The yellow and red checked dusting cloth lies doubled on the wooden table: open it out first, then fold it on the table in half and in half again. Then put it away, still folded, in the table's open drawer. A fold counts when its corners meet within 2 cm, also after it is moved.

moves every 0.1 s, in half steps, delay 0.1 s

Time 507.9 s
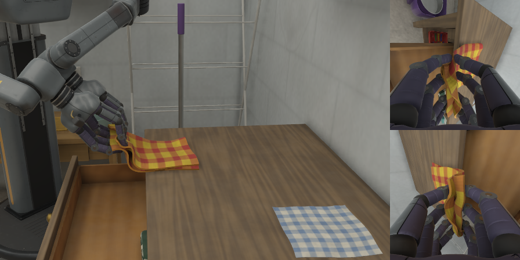C522 R449618507566573518429568483001t522491677i522511677m478508677r478488676e304541509 L445620534563577510575437518000t522504676i522484676m478489676r478507675e448532616

R545478511491500534500 L543484511492498529500
R548478507492500536500 L543482511492498529500
R548480507491502537500 L541486509492498529500
R548486507491502537500 L543492508493498530500
R550494508491500537500 L546498508493498533500
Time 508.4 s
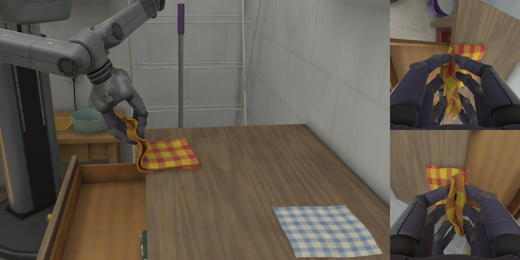C522 R461613509540591511411541479001t522491677i522511677m478508677r478488676e327537506 L456616536540592505589460523000t522504676i522484677m478488676r478507675e462530630

R553500509491500534500 L547502510493498533500
R553502511492500532500 L547506510493500533500
R549506509491500530500 L547510510493500530500
R548506507491500527500 L544510510493498526500
R542510506492500522500 L538512507495498522500
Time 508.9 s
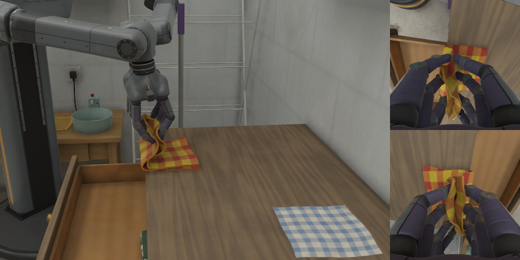C522 R474615511510599505403511477001t522491676i522511677m478508677r478489676e360533514 L468618539511599499596489526000t522504676i522484677m478488676r478507675e468533643

R534510504494500516500 L530512507496500517500
R518506502 L515508505497500509500
hold
hold
hold
